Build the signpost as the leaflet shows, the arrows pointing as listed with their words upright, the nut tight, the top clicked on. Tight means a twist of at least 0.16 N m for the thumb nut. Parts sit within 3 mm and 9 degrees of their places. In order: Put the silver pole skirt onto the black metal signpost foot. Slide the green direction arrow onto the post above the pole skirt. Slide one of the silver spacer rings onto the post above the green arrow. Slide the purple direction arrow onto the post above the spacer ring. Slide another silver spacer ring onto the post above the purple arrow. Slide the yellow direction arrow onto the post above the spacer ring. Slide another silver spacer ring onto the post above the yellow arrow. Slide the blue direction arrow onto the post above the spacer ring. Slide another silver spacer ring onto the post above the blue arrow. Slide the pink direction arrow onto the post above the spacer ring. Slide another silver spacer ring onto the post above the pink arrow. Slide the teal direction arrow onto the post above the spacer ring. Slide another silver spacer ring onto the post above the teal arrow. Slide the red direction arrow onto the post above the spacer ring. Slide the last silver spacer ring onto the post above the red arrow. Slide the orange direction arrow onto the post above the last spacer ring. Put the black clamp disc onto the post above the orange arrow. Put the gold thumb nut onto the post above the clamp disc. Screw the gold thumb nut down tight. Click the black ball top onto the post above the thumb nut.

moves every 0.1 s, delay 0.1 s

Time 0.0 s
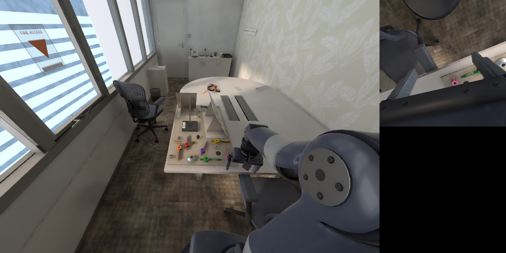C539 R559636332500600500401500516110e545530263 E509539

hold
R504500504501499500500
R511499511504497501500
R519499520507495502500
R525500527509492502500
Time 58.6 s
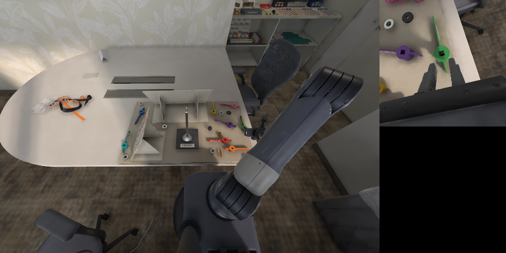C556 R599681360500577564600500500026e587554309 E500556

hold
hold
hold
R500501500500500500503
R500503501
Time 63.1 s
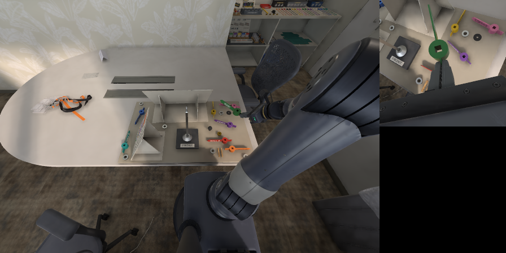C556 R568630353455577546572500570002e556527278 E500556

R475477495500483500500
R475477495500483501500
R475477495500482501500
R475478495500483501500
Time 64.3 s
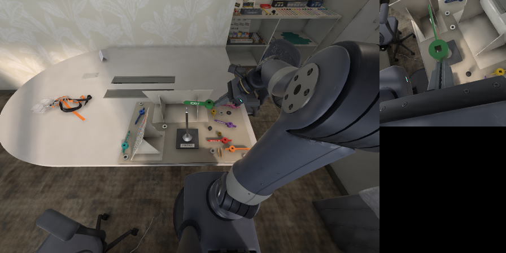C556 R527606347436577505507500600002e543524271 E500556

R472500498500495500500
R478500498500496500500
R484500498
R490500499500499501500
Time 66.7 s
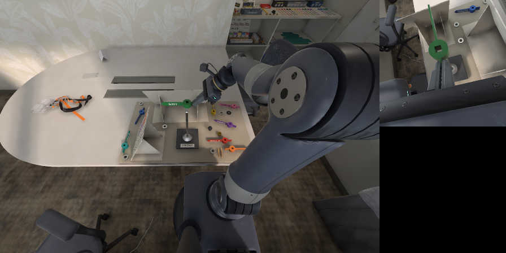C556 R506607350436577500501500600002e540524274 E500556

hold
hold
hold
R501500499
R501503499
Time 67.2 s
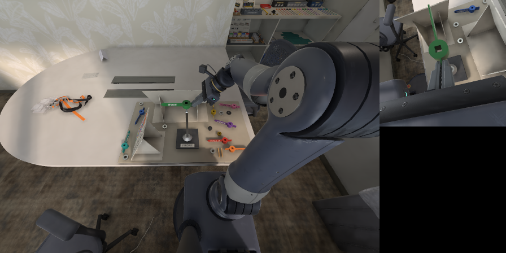C556 R506608350436577501500499600002e540524274 E500556

R500505500
R500505500
R501505499
R501505499
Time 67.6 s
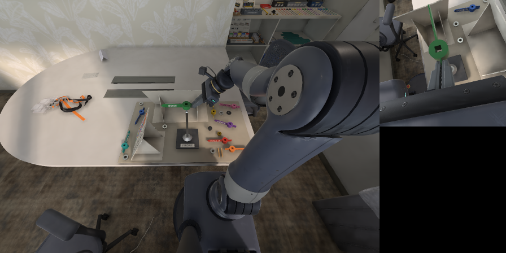C556 R506610350436577501500499600002e540525275 E500556

R501505499
R500505499
R500506500
R501506500
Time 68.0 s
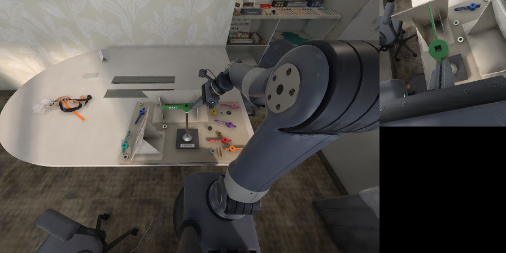C556 R506613350436577501500499600002e540525276 E500556

R501505499
hold
hold
hold
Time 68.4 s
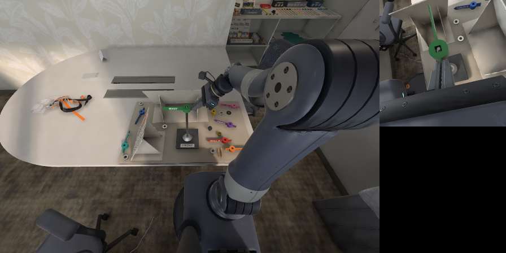C556 R506614349436577501500499600002e540525277 E500556

R501500501
R501501501
R501503501
R500504500
R500505499
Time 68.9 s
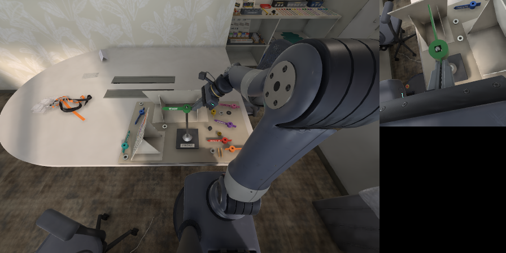C556 R506616350436577501500499600002e540525278 E500556

R500505499
R501505499
R501505499
R500505499
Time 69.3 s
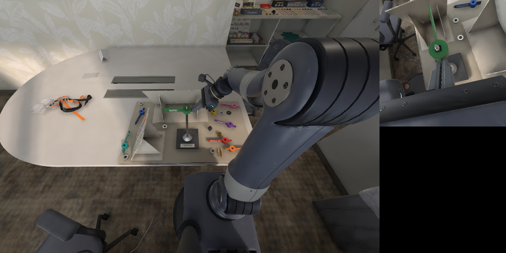C556 R506618350436577501500499600002e541525279 E500556

R500505500
R500506500
R501506500
R501505500
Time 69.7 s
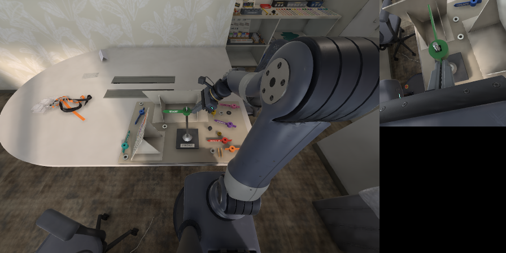C556 R506621350436577501500499600002e541526281 E500556

R500505500
R500505499
R500505499
R500506499
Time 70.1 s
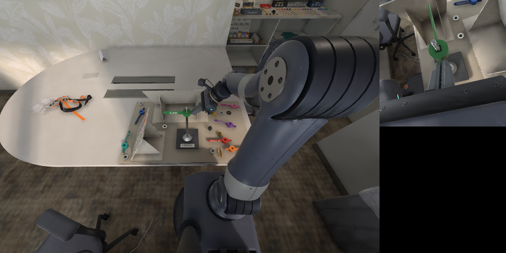C556 R506623350436577501500499600002e541526282 E500556

R500506500
R500505500
R500505499
R500506499
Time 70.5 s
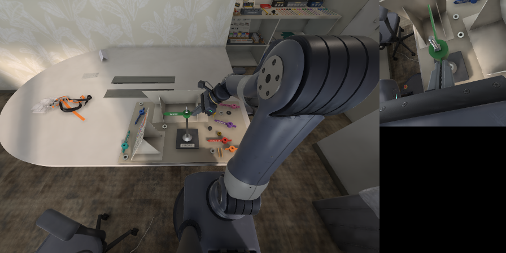C556 R506626350436577501500499600002e541527284 E500556

R500505500
R500505500
R500505500
R500505499
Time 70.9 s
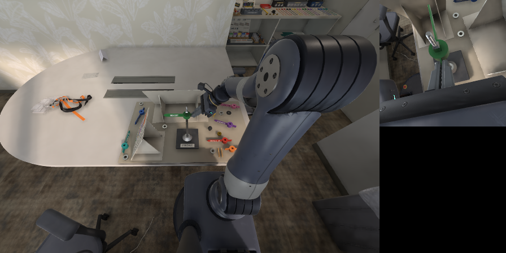C556 R506628350436577501500499600002e541527286 E500556

R500505499
R500506499
R500506500
R500506500
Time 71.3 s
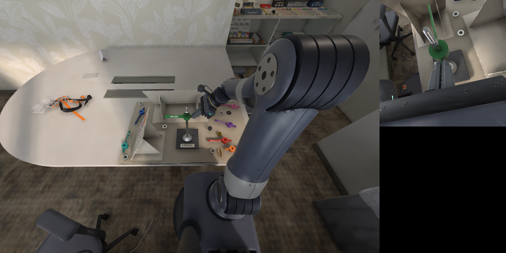C556 R506631350436577501500499600002e541528288 E500556

R500505499
R500505499
R500505500
R501505500
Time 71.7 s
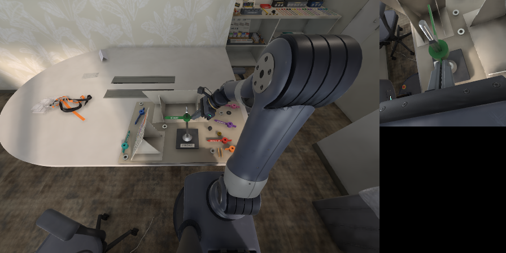C556 R506633350436577501500499600002e541528289 E500556

R501505500
R500505499
R500505499
R501505499
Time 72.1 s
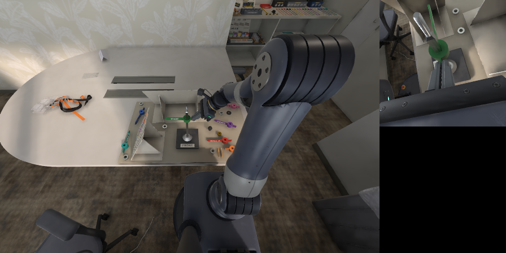C556 R506635350436577501500499600002e541529291 E500556

R501505500
R501506500
R500506499
R500505499
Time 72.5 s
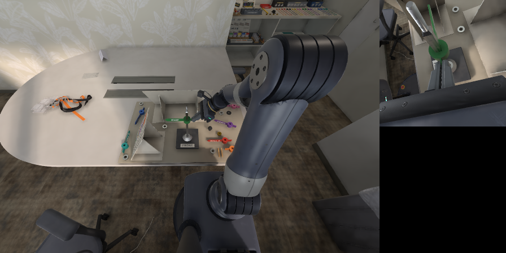C556 R506638350436577501500499600002e541530293 E500556

R500504499
R501505500
R501505500
R501505500
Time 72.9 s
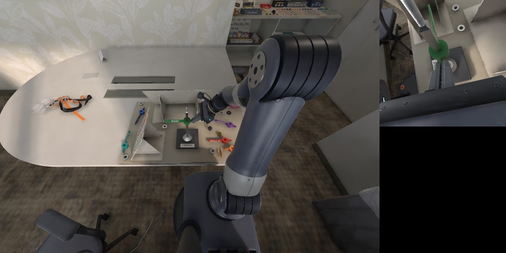C556 R506640350436577501500499600002e541531295 E500556

R500505499
R500505499
R501505499
R501505500
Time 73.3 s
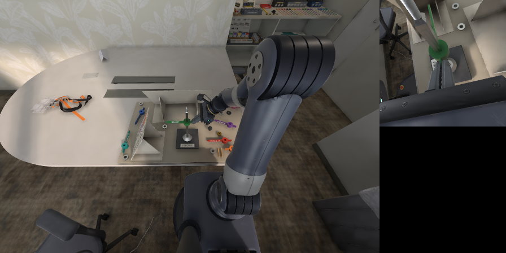C556 R506643350436577501500499600002e541531297 E500556

R501505500
R500505500
R500505499
R500505499
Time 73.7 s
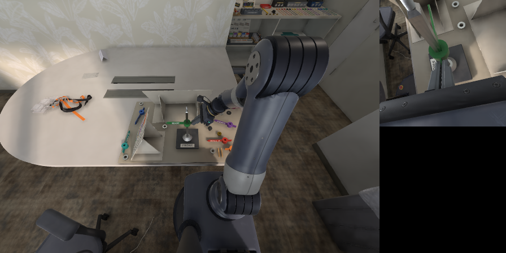C556 R506645350436577501500499600002e541532299 E500556

R501505500
R501505500
R501505499
R500505499
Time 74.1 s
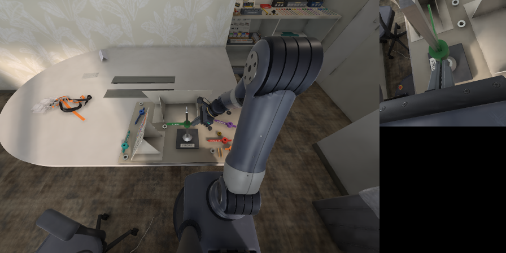C556 R506648350436577501500499600002e541533301 E500556

R500505500
R501505500
R501505500
R500506500
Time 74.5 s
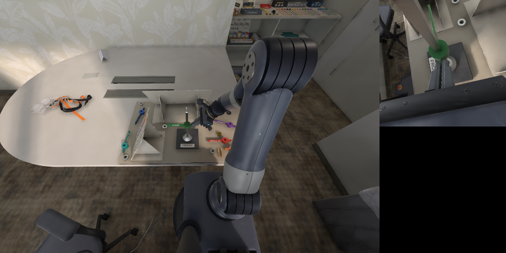C556 R506650350436577501500499600002e542535303 E500556

R500505500
R501505500
R501505500
R500506499
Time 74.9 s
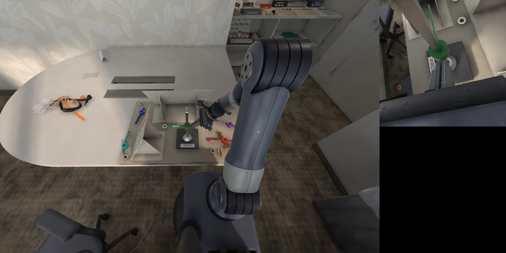C556 R506653350436577501500499600002e542536305 E500556

R500506499
R501505500
R501505500
R500505500
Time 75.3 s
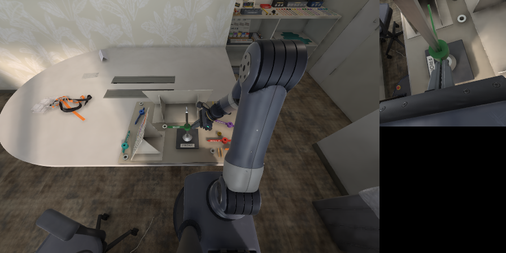C556 R506655350436577501500499600002e542537307 E500556

R500505499
R501505499
R501505499
R500505500
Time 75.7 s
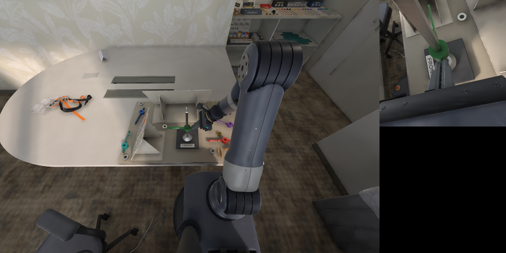C556 R506658350436577501500499600002e542538309 E500556

R500506500
R500505499
R501505499
R501505499
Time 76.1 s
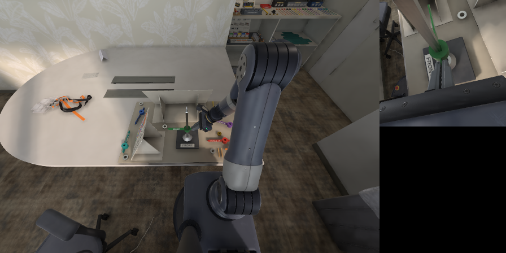C556 R506660350436577501500499600002e542540311 E500556

R500505500
R500505500
R500505499
R501505499
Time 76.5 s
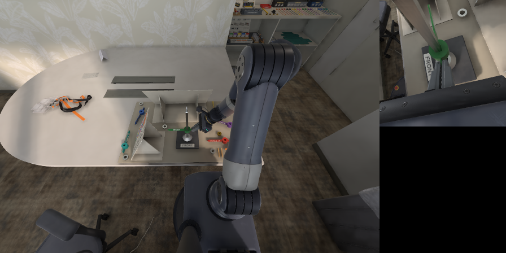C556 R506663350436577501500499600002e542541313 E500556

R501505500
R501505500
R500505499
R500505499
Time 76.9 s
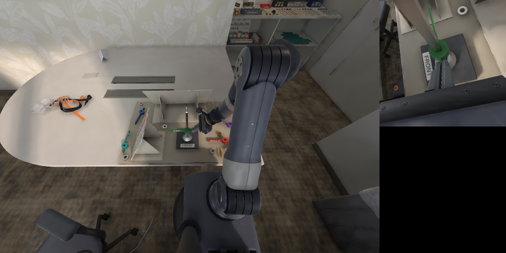C556 R506665350436577501500499600002e542543315 E500556

R500505499
R500505500
R500505500
R501505499
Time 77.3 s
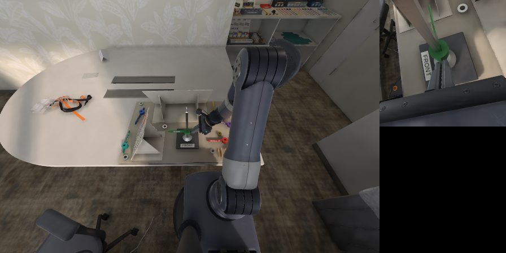C556 R506668350436577501500499600002e542545317 E500556

R501505499
R500505500
R500505500
R500505500
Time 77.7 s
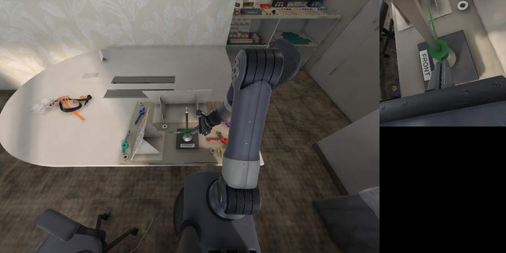C556 R506670350436577501500499600002e542546319 E500556

R501505500
R501505499
R500505499
R500505500
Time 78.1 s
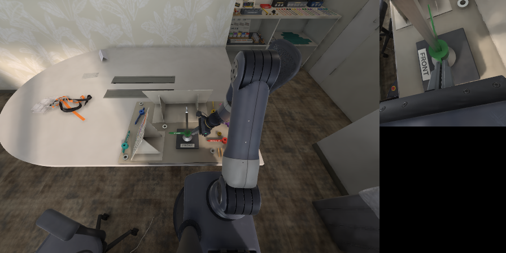C556 R506673350436577501500499600002e542548321 E500556

R500505500
R501505500
R501505500
R500505500
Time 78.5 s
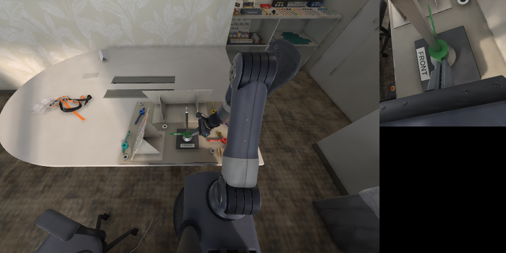C556 R506675350436577501500499600002e542550323 E500556

R500505500
R501505500
R501505500
R500505500
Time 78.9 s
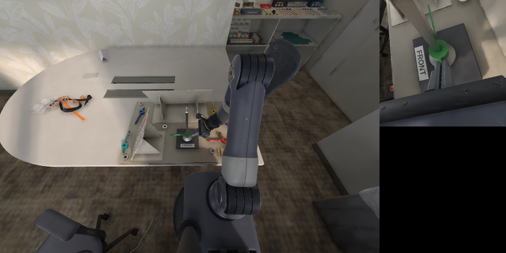C556 R506678350436577500500499600002e543552325 E500556

hold
R500499500
hold
hold
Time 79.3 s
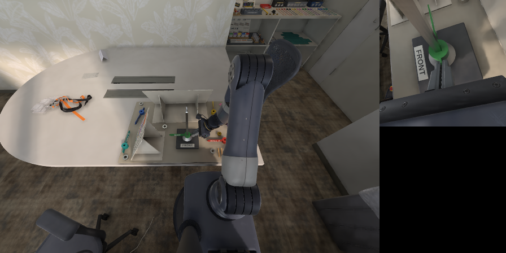C556 R506678350436577500500499600002e542552325 E500556

hold
hold
hold
R500500500500500500516
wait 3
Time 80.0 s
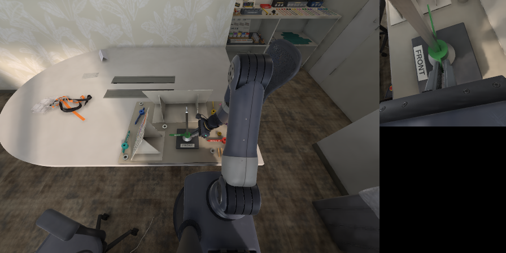C556 R506678350436577500500500600017e542552325 E500556

hold
R501499499
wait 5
R500499499
hold
hold
R500500499
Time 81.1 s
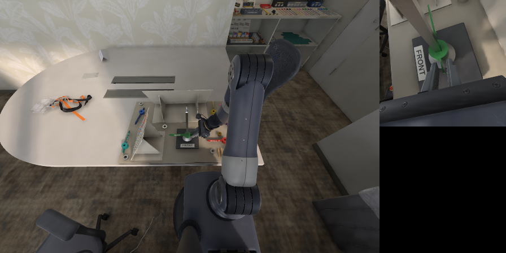C556 R506678350436577500500500600018e542552325 E500556

hold
R501499499
R505494499
R511489499500500501500
R518483500
R523478500
